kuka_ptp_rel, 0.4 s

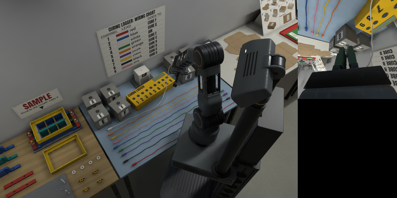R joints 50 12 131 -54 21 78, 283 -348 205, 4 -50 -87, 98 17 -5, 10. Torso joints 549. Base. Camera 79 667 1242, 24 -57 -78, -94 -34 -4

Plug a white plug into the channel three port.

PTP_REL {A1 -0.24, A2 -0.09, A3 0.15, A4 -0.09, A5 -0.16, A6 -0.10}
GRIP(0.0)
